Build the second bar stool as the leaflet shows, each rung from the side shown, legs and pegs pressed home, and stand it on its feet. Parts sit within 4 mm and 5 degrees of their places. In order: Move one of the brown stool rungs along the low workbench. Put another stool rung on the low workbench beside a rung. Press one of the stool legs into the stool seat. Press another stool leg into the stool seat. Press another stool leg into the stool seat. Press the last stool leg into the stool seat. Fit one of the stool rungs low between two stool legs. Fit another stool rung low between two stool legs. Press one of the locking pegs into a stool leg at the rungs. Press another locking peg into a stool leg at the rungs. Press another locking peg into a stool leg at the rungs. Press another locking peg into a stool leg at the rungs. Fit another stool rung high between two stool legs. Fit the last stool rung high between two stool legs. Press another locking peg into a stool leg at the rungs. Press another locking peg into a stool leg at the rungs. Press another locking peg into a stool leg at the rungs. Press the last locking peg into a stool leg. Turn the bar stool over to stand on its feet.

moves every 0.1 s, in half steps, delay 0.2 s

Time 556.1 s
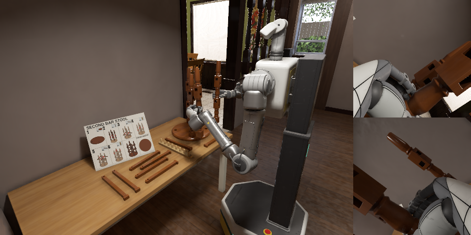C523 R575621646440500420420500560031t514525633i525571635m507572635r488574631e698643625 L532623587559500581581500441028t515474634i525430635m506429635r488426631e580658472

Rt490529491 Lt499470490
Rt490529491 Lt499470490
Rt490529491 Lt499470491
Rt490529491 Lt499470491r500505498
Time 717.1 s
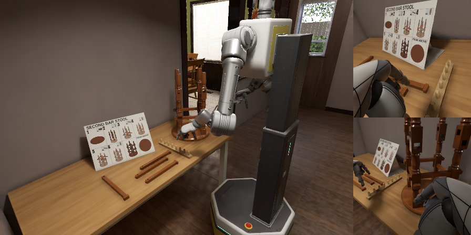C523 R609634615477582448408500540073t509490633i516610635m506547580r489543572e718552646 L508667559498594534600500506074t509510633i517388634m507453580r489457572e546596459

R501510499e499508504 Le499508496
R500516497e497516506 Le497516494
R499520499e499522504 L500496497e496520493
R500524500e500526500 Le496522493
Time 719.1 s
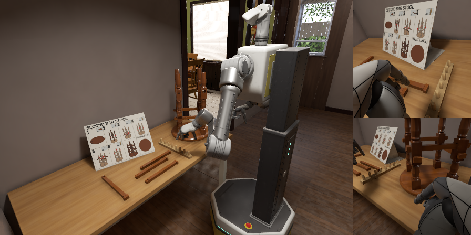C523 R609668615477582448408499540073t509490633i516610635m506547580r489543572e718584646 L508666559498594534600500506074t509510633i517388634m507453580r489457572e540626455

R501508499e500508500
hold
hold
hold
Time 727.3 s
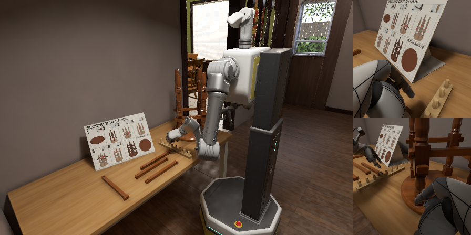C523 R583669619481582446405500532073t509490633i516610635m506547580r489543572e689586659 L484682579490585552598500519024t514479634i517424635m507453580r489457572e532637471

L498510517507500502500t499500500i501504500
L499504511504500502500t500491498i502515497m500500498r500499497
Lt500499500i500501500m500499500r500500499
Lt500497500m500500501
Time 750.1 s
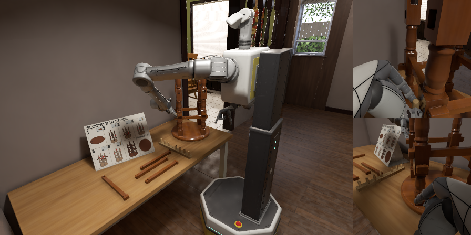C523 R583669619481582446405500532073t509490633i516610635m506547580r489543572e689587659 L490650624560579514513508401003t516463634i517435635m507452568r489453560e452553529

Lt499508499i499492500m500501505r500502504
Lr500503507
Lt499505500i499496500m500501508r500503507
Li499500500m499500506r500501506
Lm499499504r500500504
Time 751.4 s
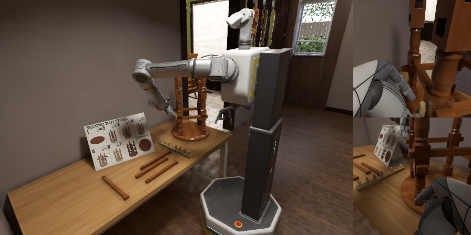C523 R583669619481582446405500532073t509490633i516610635m506547580r489543572e689587659 L485647623559579514514508401014t515471634i516428635m507453580r489456571e452547529

L495504478499482498500e501636365
L492504468497484500500
L492506468498482501500
L499512470498476501500
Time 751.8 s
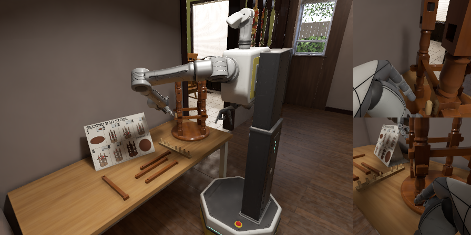C523 R583669619481582446405500532073t509490633i516610635m506547580r489543572e689587659 L482646620558579520525506403014t515471634i516428635m507453580r489456571e452567507

L499518464498468501500
L500520459498462501500
L500522456497462500500
L502522458499462498500
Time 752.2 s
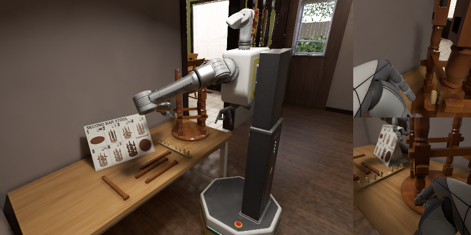C523 R583669619481582446405500532073t509490633i516610635m506547580r489543572e689587659 L480649613553580528543504410014t515471634i516428635m507453580r489456571e462590488

L500522462499462498500
L501524463497462500500
L501524466498462501500
L505528471498464501500
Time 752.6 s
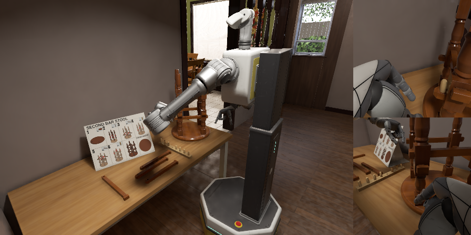C523 R583669619481582446405500532073t509490633i516610635m506547580r489543572e689587659 L479654604542581541568501427013t515471634i516428635m507453580r489456571e477607476

L506532472498464501500
L505536475500464500500
L505536478500462500500e583560495
L505538481500462500500e583556505
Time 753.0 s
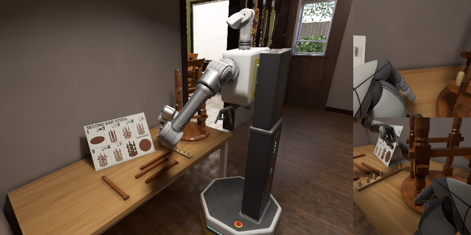C523 R583669619481582446405500532073t509490633i516610635m506547580r489543572e689587659 L478659599531582548583501444013t515471634i516428635m507453580r489456571e493620471

L507540484500464500500
L507542487500464500500
L508540488500462500500
L507540489501462502500
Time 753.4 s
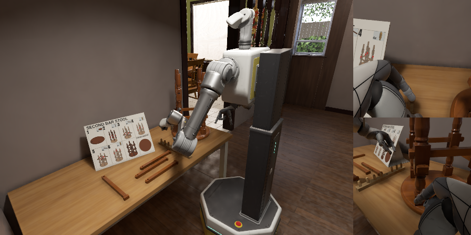C523 R583669619482582446405500532073t509490633i516610635m506547580r489543572e689587659 L477668594516582555596501472013t515471634i516428635m507453580r489456571e510631472

L505544491500464503500
L504544492500464503500e579534537
L505542493501464502500e573528539
L506536495501468502500e564522538
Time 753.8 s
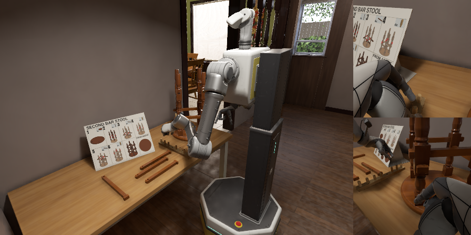C523 R583669619481582446405500532073t509490633i516610635m506547580r489543572e689587659 L477677591500582557600501498013t515471634i516428635m507453580r489456571e528639478

L506530498501472502500e552518535
L504522499501478502500
L500516497500484500500
L500508497
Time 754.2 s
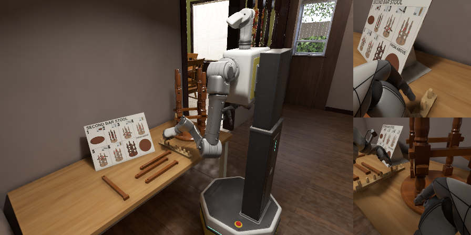C523 R583669619481582446405499532073t509490633i516610635m506547580r489543572e689587659 L477683590489582556599502517013t515471634i516428635m507453580r489456571e539643484

hold
hold
hold
hold
L497506503
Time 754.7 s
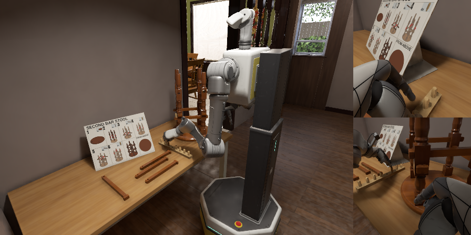C523 R583669619481582446405500532073t509490633i516610635m506547580r489543572e689587659 L476685590486582555598502522013t515471634i516428635m507453580r489456571e540644485

L493516503502500499500
L493526503
L496530501
L499526498
L500520497
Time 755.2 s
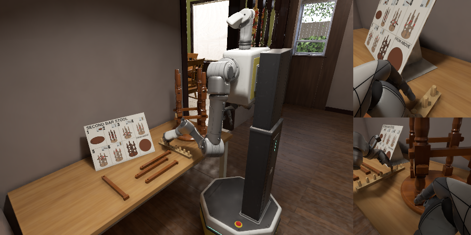C523 R583669619481582446405500532073t509490633i516610635m506547580r489543572e689587659 L475689591487582556598501522013t515471634i516428635m507453580r489456571e540644487

L503514497
L503508497
L502504499
hold
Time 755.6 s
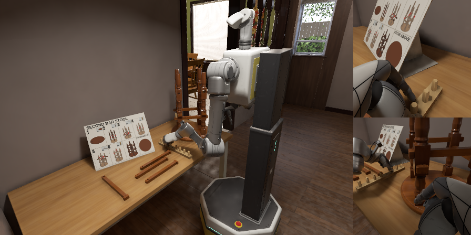C523 R583669619481582446405500532073t509490633i516610635m506547580r489543572e689587659 L476693591486582556598501522013t515471634i516428635m507453580r489456571e541644487

hold
hold
L501498494
hold
L501498494
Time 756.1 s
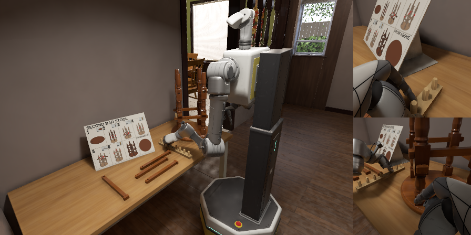C523 R583669619481582446405500532073t509490633i516610635m506547580r489543572e689587659 L476694590486582556598501522013t515471634i516428635m507453580r489456571e541644487

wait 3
Lt500497500i500503500
Lt501495500i500505500
hold
Lt501496500i501505500
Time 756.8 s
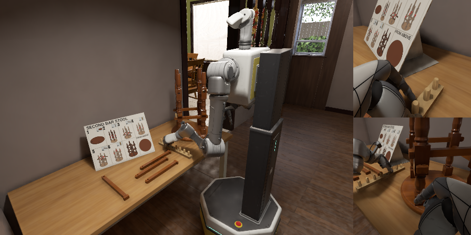C523 R583669619481582446405500532073t509490633i516610635m506547580r489543572e689587659 L476693590486582556598501522012t515469634i516429635m507453580r489456571e541644487

Lt501496500i501505500
Li501505500
Lt500497500i500505500
Lt500497499i500504499
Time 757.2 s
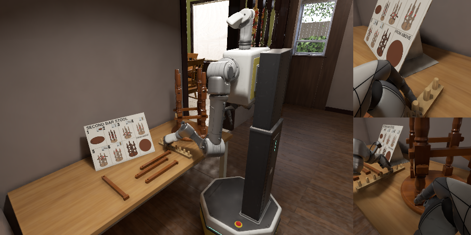C523 R583669619481582446405500532073t509490633i516610635m506547580r489543572e689587659 L476693590486582556598501522003t516464634i517435636m507453580r489456571e541644487

Lt501486495i502514494m500500498r500500498
Lt502476490i504523489m500500496r500500497
Lt503473489i505526488r500500497
Lt503474489m500500497r500500497
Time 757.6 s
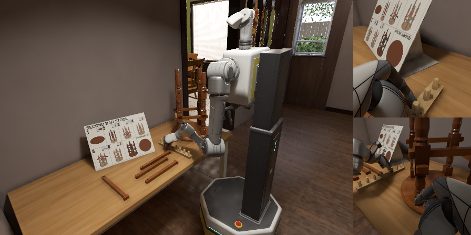C523 R583669619481582446405500532073t509490633i516610635m506547580r489543572e689587659 L476693590486582556598501522001t516463634i517438635m507453579r489456570e541644487

Lt502474489m500500497r500500497
Lt503474489m500500497r500500497
Lt503475489m500500497r500499497
Rt501506501i500497501 L499496498t502475489m500500497r500499497
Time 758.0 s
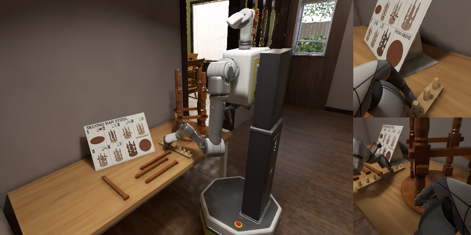C523 R583669619481582446405500532073t509490633i516610635m506547580r489543572e689587659 L476693590486582556598501522000t517462633i517438635m507453575r489456566e541644487

Rt502509501i500493501 L499492498t502475490m500500497r500499497
Rt502511500i500490500 L500486500t502475490m500500497r500499497
Rt502511500i500490500 L502480499t502475490m500500497e493498495
Rt502510500i500491499 L502474499t502475489m500499497r500499498
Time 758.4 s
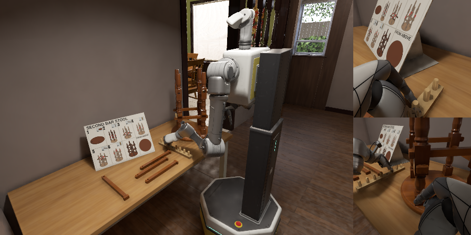C523 R583669619481582446405500532060t510498634i516603636m506547580r489543572e689587659 L475692590486582556598501522000t517462633i517438635m507453571r489455562e541644487

Rt502510500i500491500 L502468499t502475489r500499499
Rt502511500i500490500 L502462499t502475489
Rt502511500i500489500 L502458496t502475490
Rt502511500i500489500 L500458497500506500500t502475490e483496485
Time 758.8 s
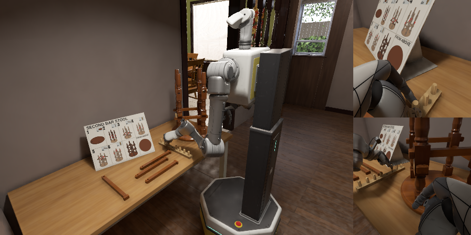C523 R583669619481582446405500532044t512509634i516593635m506547580r489543572e689587659 L476687590486582556598501522000t517461633i517438635m507452568r489454560e540644486

Rt502509500i500489500 L497456500500518500500t502475490
Rt501508500i500489500 L497456503500528500500t502475490
Rt501506500i500495500 L501456504500534500500t502475490
Rt501507501i500494500 L502456506500538500500t502475489
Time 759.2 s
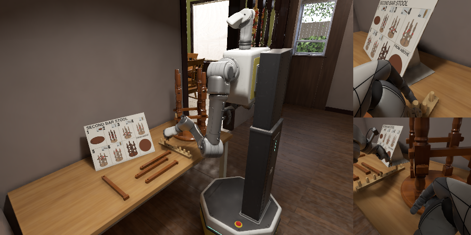C523 R583669619481582446405499532025t514522634i517579636m506547580r489543572e689587659 L476678590491582556599502514001t517462633i517438635m507452568r489454560e534642482

Rt499500500i500495499 L503454507502538499500t502475489e421468463
Rt500509498i501485497m500500498r500501498 L503452510502538499500t502475489e414462467
Rt500501500i499499500m500500501r500501500 L500452510500538497500t502475490
Rt500505499i500498499m501500500 L499452511499538498500t502475490
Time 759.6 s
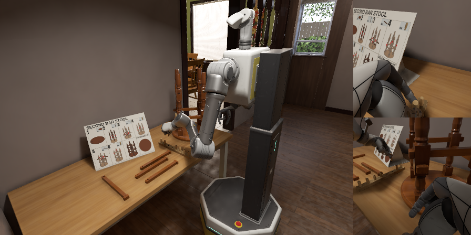C523 R583669619481582446405499532016t515527634i517572635m506547580r489543571e689587659 L477669592506582557599501488000t517462633i517438635m507452568r489454560e520636474

Rt501512498i501493498m500500498r500500498 L499454508500538500500t502475490
R495500491t500499501i500503501m500500501r500499500 L499454511502538499500t502475490
R485502481t499496501m500500501 L498456517502538499500t502475490
R469504466500502500500 L496460524499538498500t502475490
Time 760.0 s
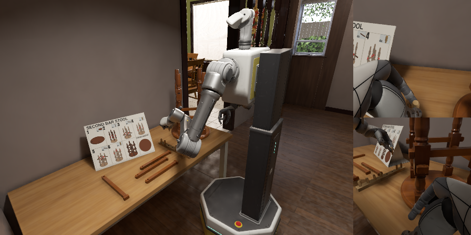C523 R583669619481582446405500532003t516536633i518564633m507547578r489544570e689587659 L478660595521582553592501462001t517462633i517438635m507452568r489454560e502626470

R454504447500504500500i499503500 L494464528499538498500t502475490
R443504433500504500500 L494468533502538499500t502475489e408428523
R437504425500504500500 L491468540502538499500t502474489e410426535
R433506423500504500500 L489470547500538500500t502475490
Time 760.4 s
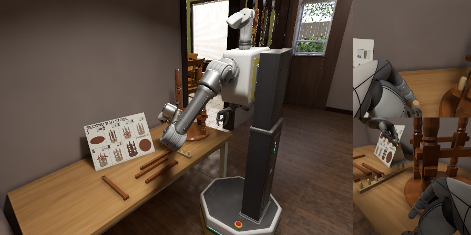C523 R575670611480582446406500534013t515530634i517571635m507547580r489543571e683598657 L478652600534582545579501439001t517462633i517438635m507452568r489454560e484613473

R427506425502504499500 L489476553499538498500t502475490
R422506432502504499500e419582473 L488480558499536498500t502475490
R417504439500504500500e412576474 L486482565500536500500t502475490
R412504448500506500500e409570471 L487484570500538500500t502475490
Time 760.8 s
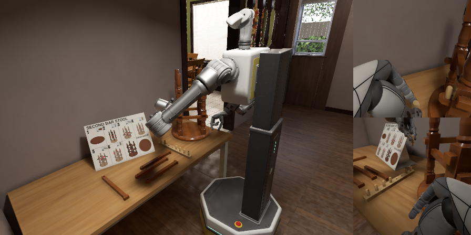C523 R560672595479582447407500536014t515529634i516571635m507547580r489543571e669616652 L477648610546582534560500420001t517462633i517438635m507452568r489454560e468599485

R409506458500506500500e408564469 L488486571500538500500t502475490
R407506462500506500500e407556467 L488484571500536500500t502475490
R407506462500506500500e407550465 L490482573501536502500t502475490
R407504465501506502500e406542463 L495480579501534502500t502475490
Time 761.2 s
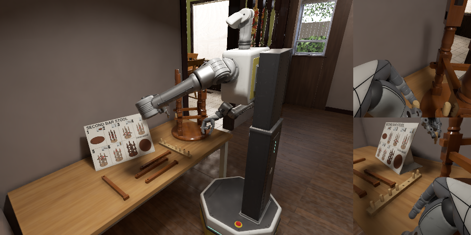C523 R541674585477582447408500540014t515529634i516571635m507547580r489543571e650630645 L475646623553582521536500407001t517462633i517438635m507452568r489454560e457582506

R405504469501506502500 L502482591501530502500t502475490
R403508476501506502500 L514486600500522500500t502475490
R404514483501506502500 L523490602501514502500t502475490
R403518491501506502500e412514471 L526492602t502475490
